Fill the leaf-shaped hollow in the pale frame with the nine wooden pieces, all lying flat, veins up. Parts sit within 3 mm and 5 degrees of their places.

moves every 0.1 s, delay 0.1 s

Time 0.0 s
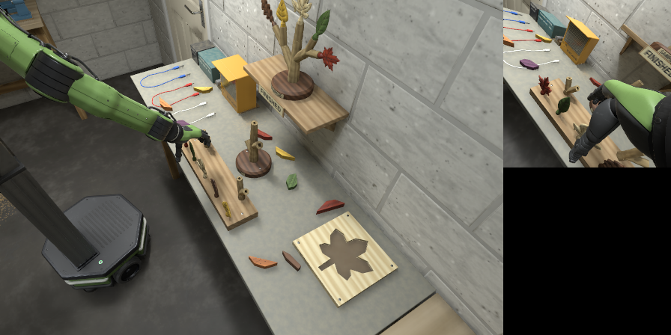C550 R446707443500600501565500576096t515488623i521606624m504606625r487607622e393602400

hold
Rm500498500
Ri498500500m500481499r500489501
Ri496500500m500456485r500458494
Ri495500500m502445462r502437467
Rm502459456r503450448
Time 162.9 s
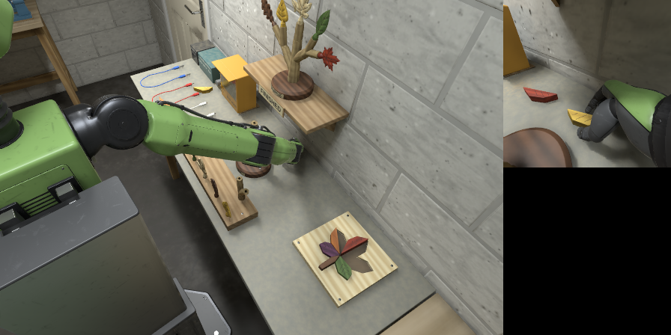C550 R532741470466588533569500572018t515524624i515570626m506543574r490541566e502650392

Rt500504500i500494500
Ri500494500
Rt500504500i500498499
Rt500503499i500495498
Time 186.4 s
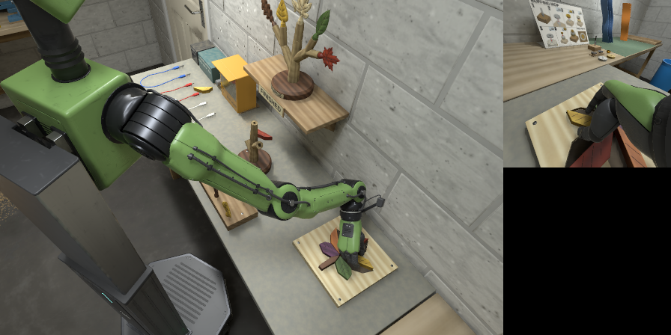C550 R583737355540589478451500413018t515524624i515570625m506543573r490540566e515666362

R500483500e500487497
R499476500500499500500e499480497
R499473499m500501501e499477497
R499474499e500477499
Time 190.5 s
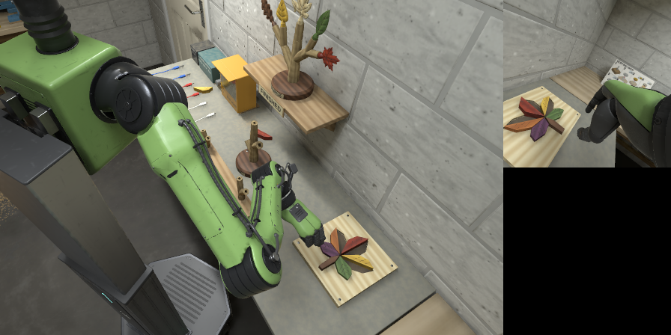C550 R539701354524597492564479426021t515522624i515572625m506544575r490540566e499640308

R490495501498494502500
R494497501499496501500
hold
hold
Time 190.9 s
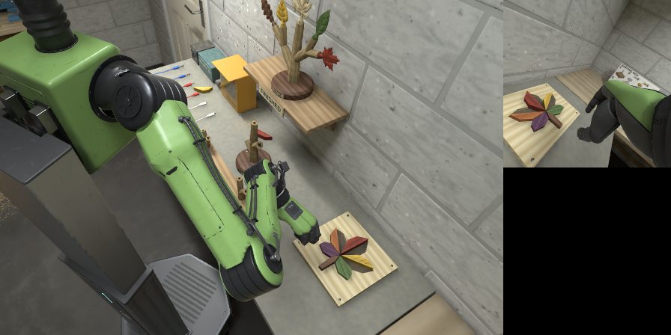C550 R536699355521597493570479432021t515522624i515572625m506544575r490540566e499636306

hold
B500500502
B498500508
B496500517
B494500527
B492500537
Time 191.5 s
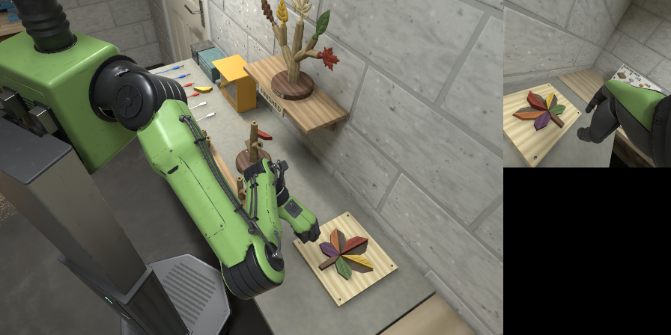C550 R536699357521597493571480433021t515522624i515572625m506544575r490540566e500636307

R500500501 B490500546
B489499553
B487499560
R499500501 B486499566
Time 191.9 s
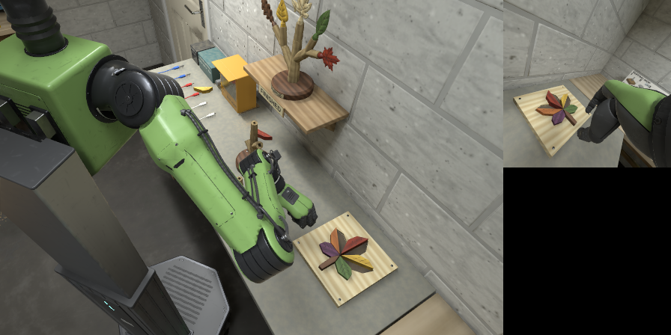C550 R535699369522597496579480442021t515522624i515572625m506544575r490540566e505636315

B484499571
B484499576
R500500501 B483499581
B482498584
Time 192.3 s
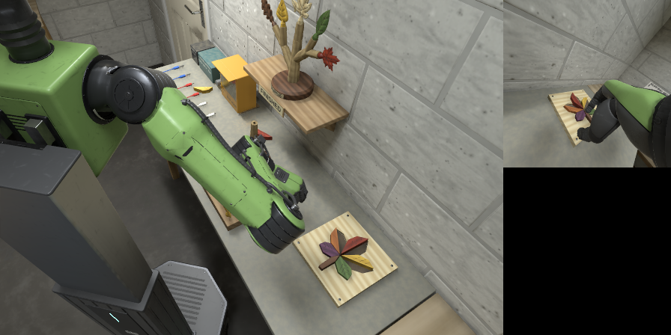C550 R529699389522597500589480460021t515522624i515572625m506544575r490540566e511636330

B481498585
B481498585
B482498584
B482498583
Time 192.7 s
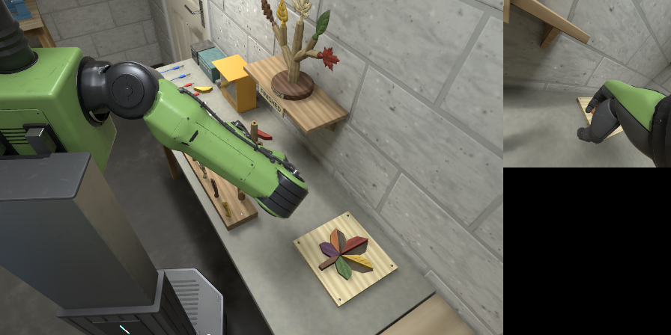C550 R518699411522597506596480483021t515522624i515572625m506544575r490540566e514637349

B483498580
B483499577
B484499572
B485499568
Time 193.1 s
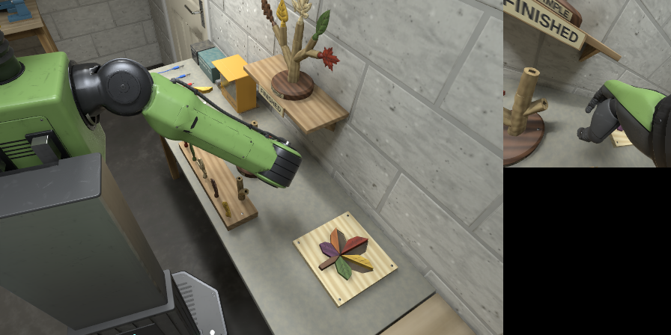C550 R502699429520597511598480506021t515522624i515572625m506544575r490540566e513637368

B487499562
B489499554
R500500500 B490499546
B492499538
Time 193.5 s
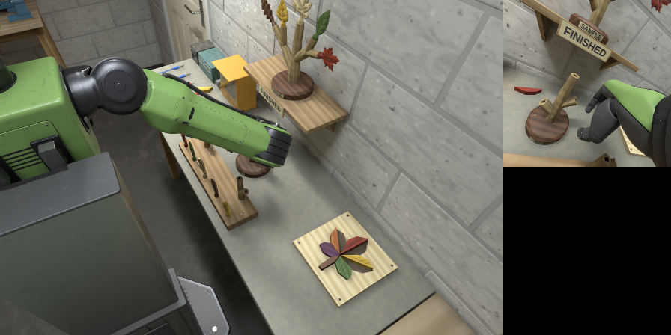C550 R487699439517597514595480523021t515522624i515572625m506544575r490540566e509637382

R500500499 B494499529
B496499519
B498499510
R500500499
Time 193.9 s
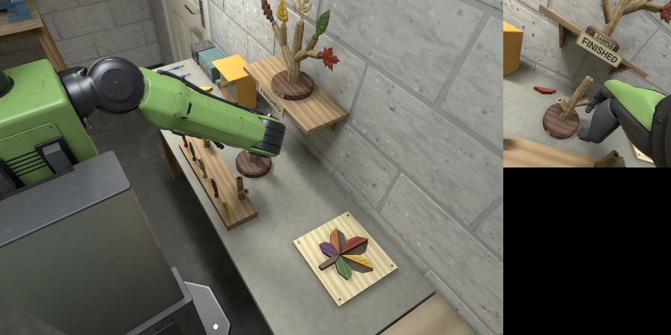C550 R479699443516597516593479532021t515522624i515572625m506544575r490540566e507636388

hold
hold
R500500500500500500500 B500500500
hold
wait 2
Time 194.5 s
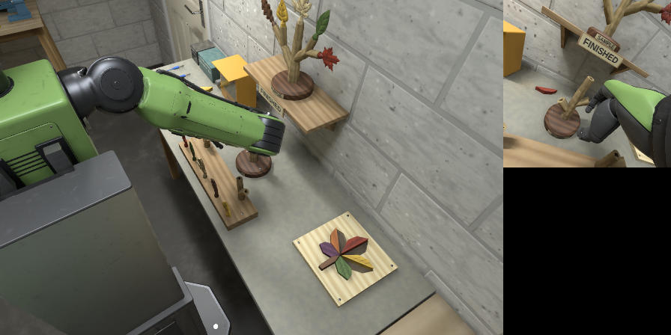C550 R479699443516597516592479532021t515522624i515572625m506544575r490540566e507636388

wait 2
R499502504499499500500
R499504510498498500500
R498507518498496499500
R498509524497495499500
R498511530496493499500
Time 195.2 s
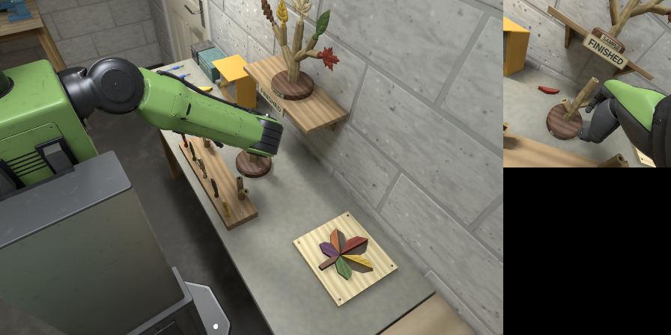C550 R479701447516598514591480535021t515522624i515572625m506544575r490540566e505638389

R498512534495492499500
R499512536495492499500
R500513537495492499500
R504514536494491498500
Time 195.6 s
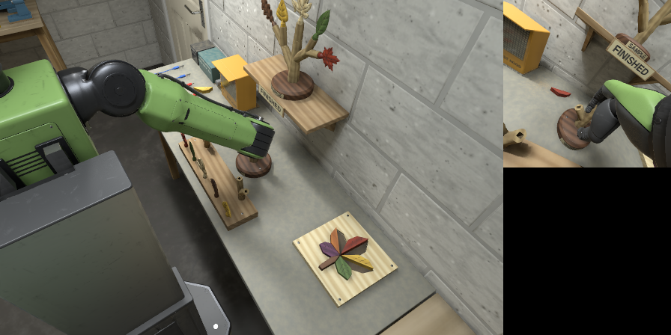C550 R479706461516598509587481546021t515522624i515572625m506544575r490540566e500644394

R508515534493492497500
R513516531493493497500
R516517529493494497500
R518517525493494497500
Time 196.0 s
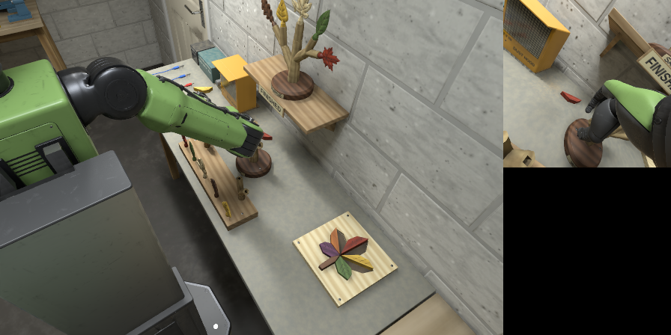C550 R482712475519598501581484557021t515522624i515572625m506544575r490540566e493649400

R519516522493494497500
R520516520493495497500
R521515519494495498500
R520514518494495498500
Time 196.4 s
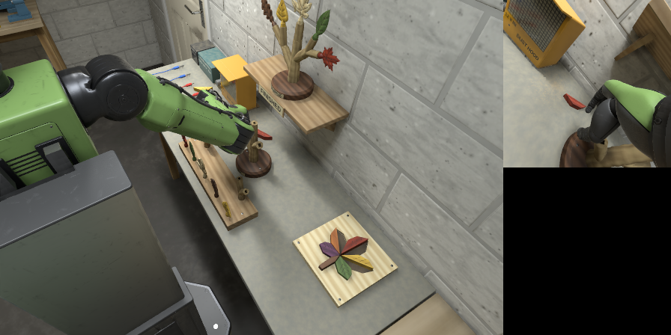C550 R490720484523597491575488565021t515522624i515572625m506544575r490540566e486651406

R520513516494495498500
R519513515495495499500
R519512515495495499500
R518510514496495499500
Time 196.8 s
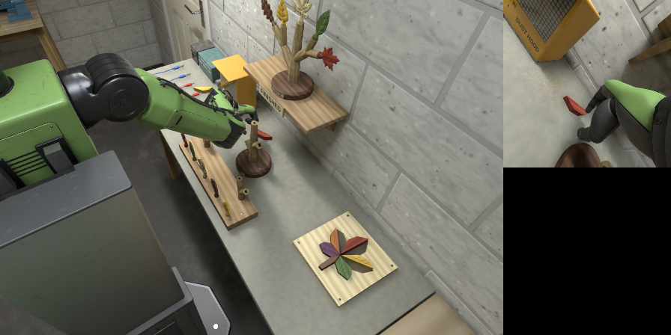C550 R498726491526595484570493571021t515522624i515572625m506544575r490540566e481652413

R516508513496495500500
R515507511497495500500
R514506510497495500500
R512505509498495500500
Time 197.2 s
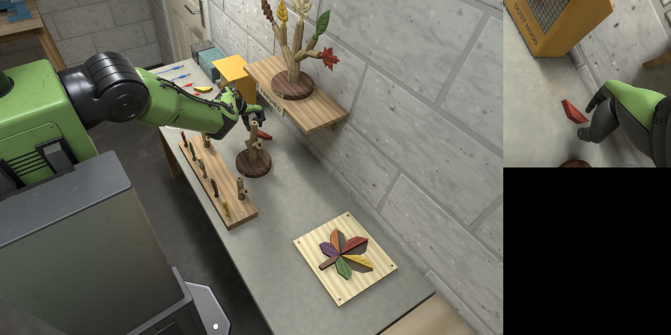C550 R506730496527594480565498576021t515522624i515572625m506544575r490540566e475651420

R509504507499495500500
R507503504499496500500
R505502502
R503500501500499500500
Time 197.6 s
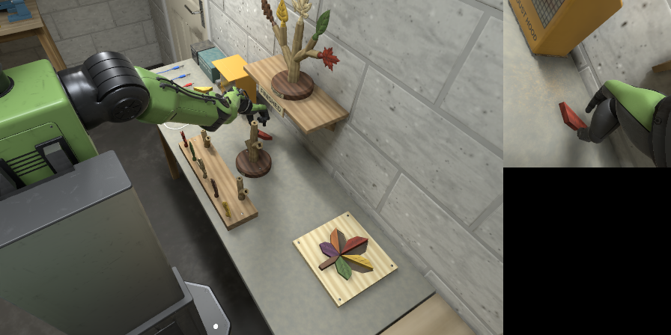C550 R510732499528594479560500580021t515522624i515572625m506544575r490540566e471649426

hold
hold
R500500499
hold
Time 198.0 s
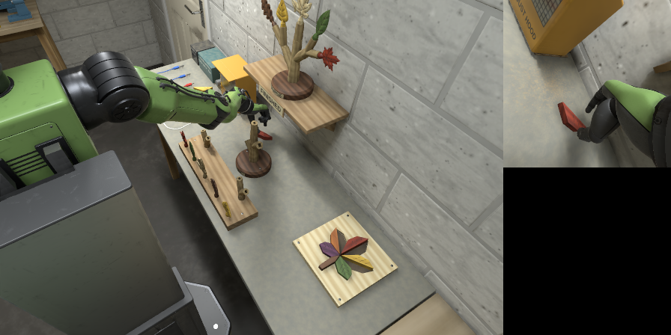C550 R511732499528594479559500581021t515522624i515572625m506544575r490540566e470648427

hold
hold
R499500499
hold
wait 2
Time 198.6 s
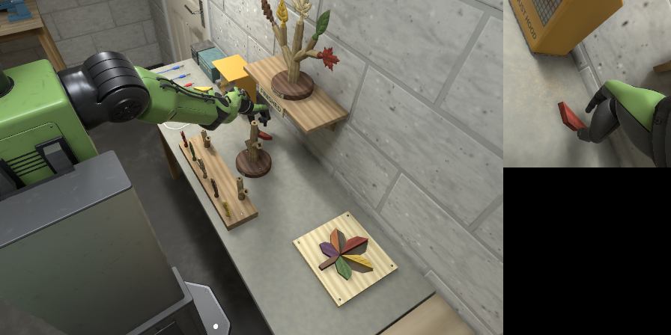C550 R511732499528594479559500581021t515522624i515572625m506544575r490540566e471648426

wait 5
R500499501
hold
R500498501
R500498501
hold
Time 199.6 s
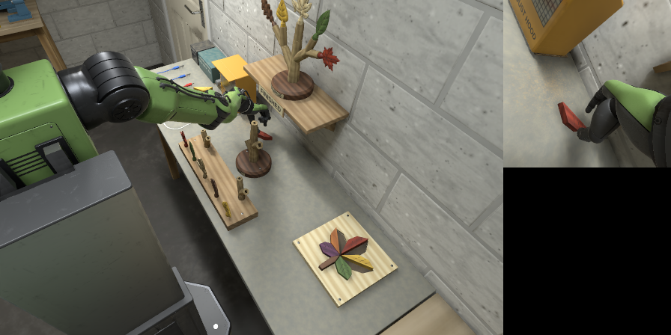C550 R511732499528594479559500581021t515522624i515572625m506544575r490540566e471648427

hold
hold
R500502500
R500508500e501509499
R499516500e502518498
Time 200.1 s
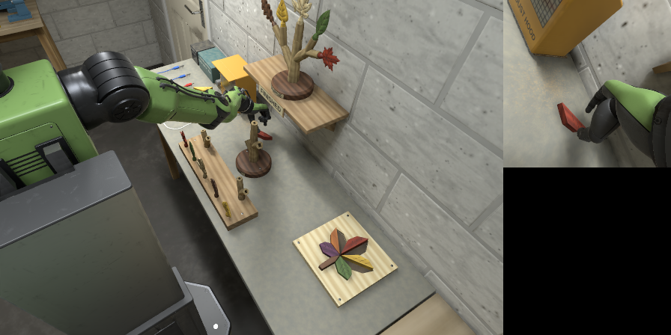C550 R511732499528594479559500581021t515522624i515572625m506544575r490540566e470648427

R500521500e502523498
R500518501e501519500
R500511500
hold
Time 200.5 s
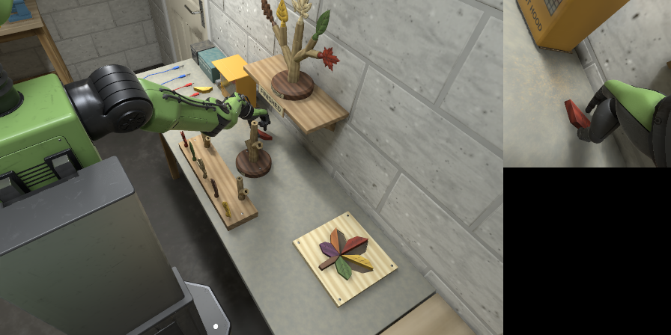C550 R511739499528594479559500581021t515522624i515572625m506544575r490540566e471656427

hold
hold
hold
hold
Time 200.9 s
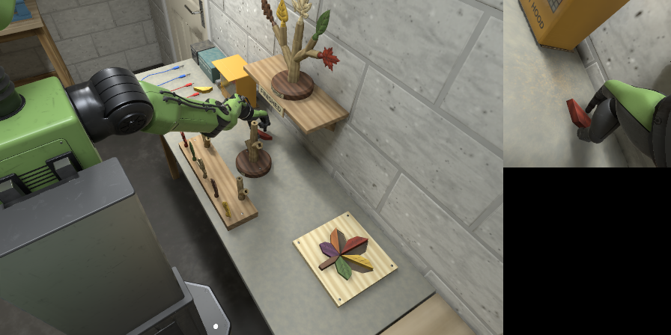C550 R511740499528594479559500581021t515522624i515572625m506544575r490540566e470656427

hold
hold
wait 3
Rt500504500i500496500
hold
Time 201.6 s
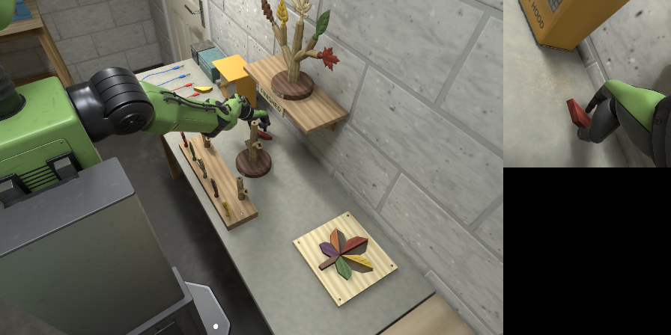C550 R511740499528594479559500581021t515522624i515572625m506544575r490540566e470656427

Rt500504500i500496500
R500500500t500504500i500496500
Ri500496500
Rt500503500i500496500
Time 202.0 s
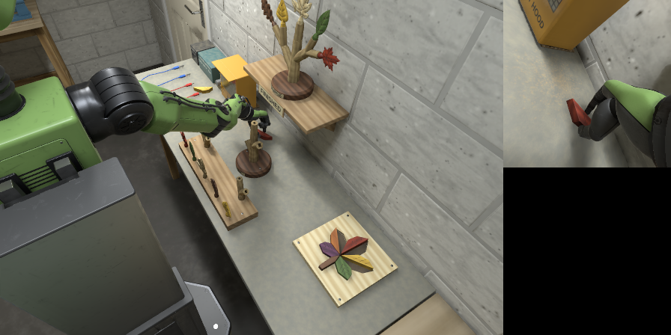C550 R511740499528594479559500581013t515527624i515567625m506544575r490540566e470656427

Rt500503500i500496500
Rt500501500i499500500
Rt500503499i500496499m500500499
Rt501507498i501492497m500500497r500500498
Rt501510497i502489496r500500497
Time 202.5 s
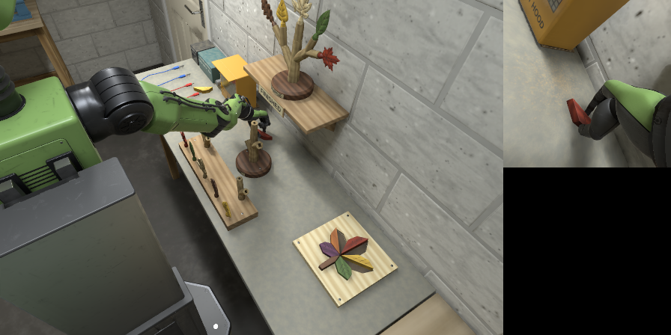C550 R511740499528594479559500581011t515529624i515565625m506544574r490540566e470656427

Ri502490497m500500497
Rt501511498m500500497r500500497
Rm500500497r500500497
Rm500500497
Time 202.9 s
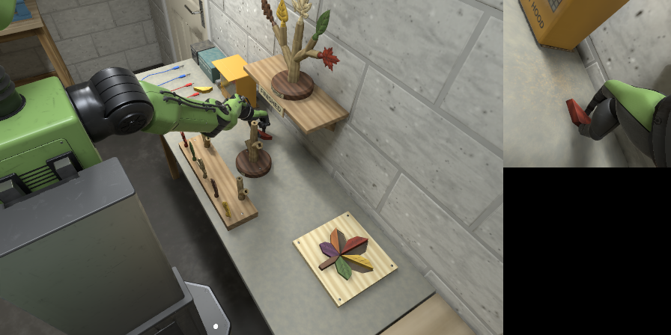C550 R511740499528594479559500581009t515530624i516564625m506544570r490541562e470656427

Rt501510497m500500497r500500497
hold
Rm500500497r500501497
hold
Rm500500497r500501498
hold
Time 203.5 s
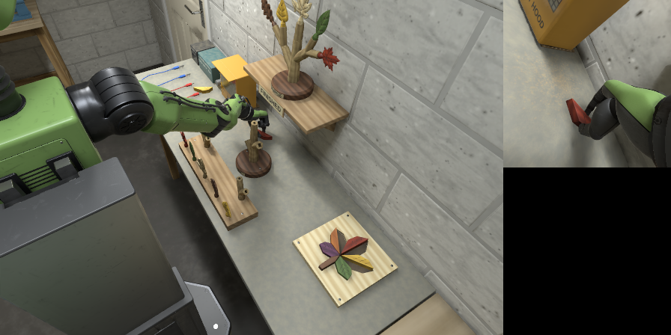C550 R511740499528594479559500581009t515530624i516564625m506544565r490541557e470656427

hold
Rm500501499r500501499
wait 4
R499498500
R498495501501500499500
R497491502501500498500
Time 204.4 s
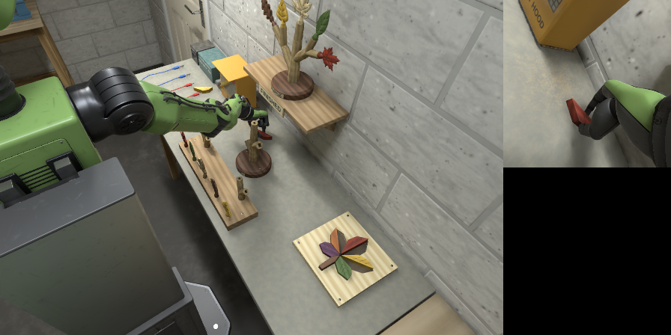C550 R511740499528594479559500581010t515530624i516564625m506545563r490543556e470656427

R496488501500500497500
R493485501500499497500
R490483500500498496500
R489482498501497496500
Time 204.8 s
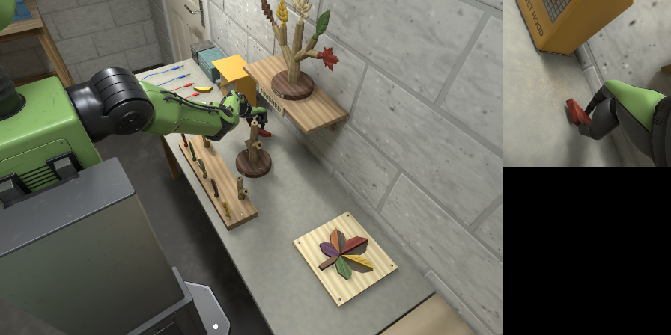C550 R509735500531593480558498581010t515530624i516564625m506545563r490543556e474657423

R488482495501497496500
R487483492500497496500
R486483491500497496500
R485483490500496496500
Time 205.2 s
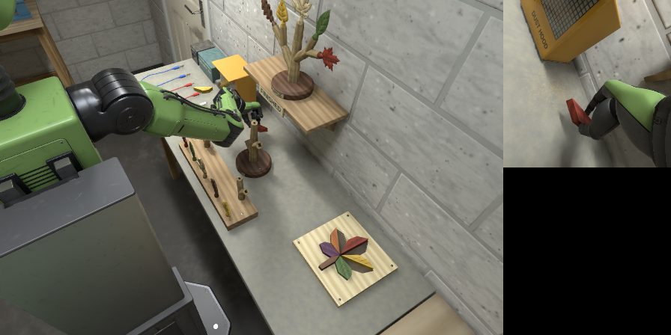C550 R504728498537591482554494584010t515530624i516564625m506545563r490543556e481657417

R484483489501495497500
R484482488501494497500
R483482487501494497500
R481482485500494497500
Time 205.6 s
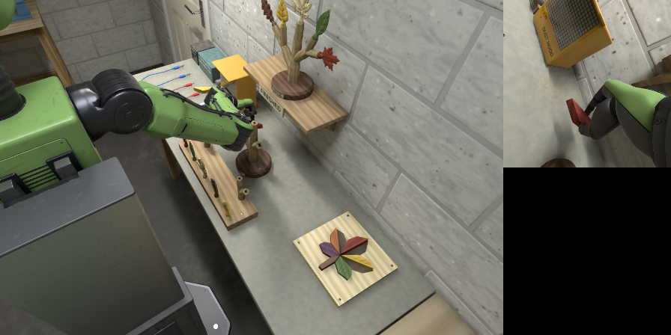C550 R498720494542590486548491587010t515530624i516564625m506545563r490543556e488655412

R480481483500494497500
R478481481501493498500
R477481480501493498500
R477483477501493499500
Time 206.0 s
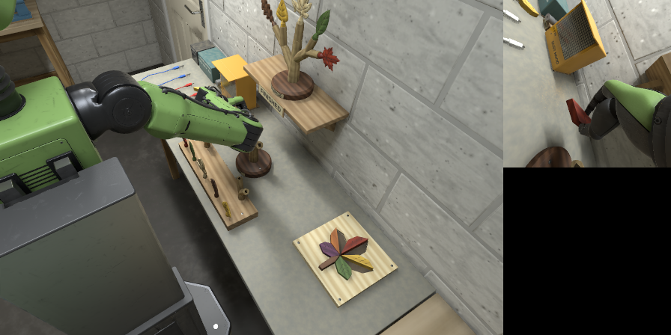C550 R490712488547588492539488591010t515530624i516564625m506545563r490543556e494651407

R478484475500493499500
R479486472500494500500
R480488470500495500500
R483491466499495500500
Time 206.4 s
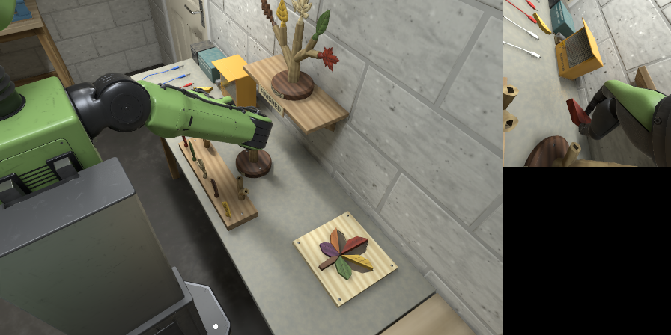C550 R481705478548587497529487595010t515530624i516564625m506545563r490543556e501646404

R487492464498496500500
R491494463497498499500
R496495463496500498500
R502496463496501496500
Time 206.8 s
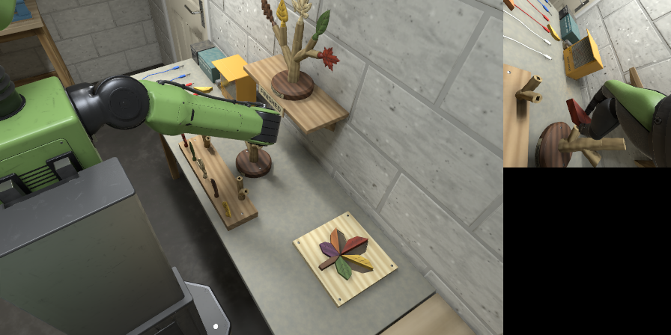C550 R475701463548588498523489597010t515530624i516564625m506545563r490543556e506640401

R507496465496501495500
R511497470496502494500
R512498476496502494500
R511498483497502494500
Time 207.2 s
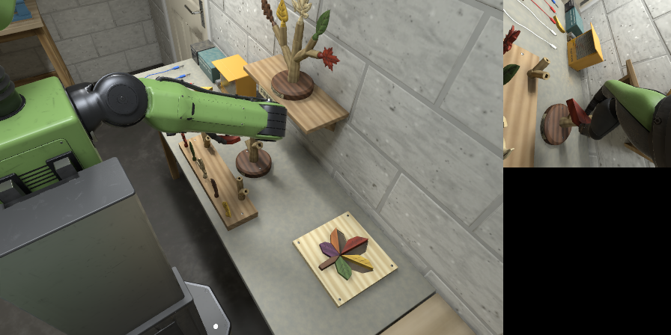C550 R478699449553584493524493597010t515530624i516564625m506545563r490543556e509634399

R508498488498501495500
R504499493
hold
hold
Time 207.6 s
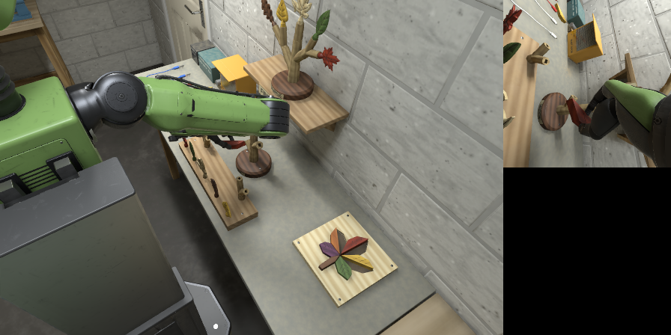C550 R481698443558581489525495597010t515530624i516564625m506545563r490543556e511631398

hold
B500500498
B500500491
B500500480
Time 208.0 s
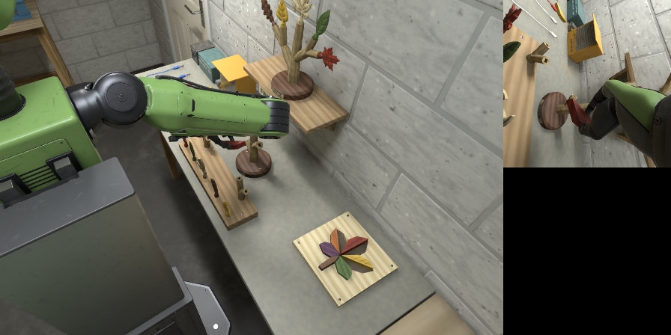C550 R482698443558581489526495597010t515530624i516564625m506545563r490543556e511631398

B500500469
R501500499 B500500459
Rt502510497i501491498 B500500450
B500500441
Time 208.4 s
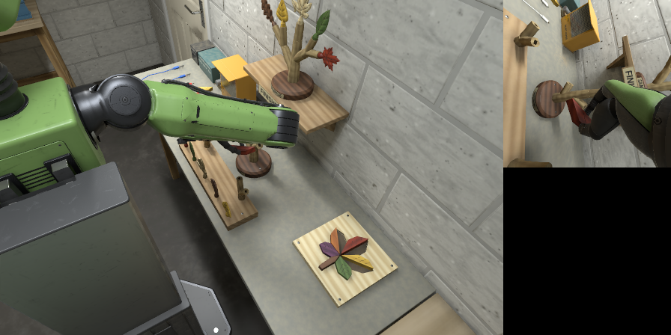C550 R492698435557581483535495594010t515530624i516564625m506545563r490543556e515631390

R500500499 B500500434
B500500427
B500500423
B500500419
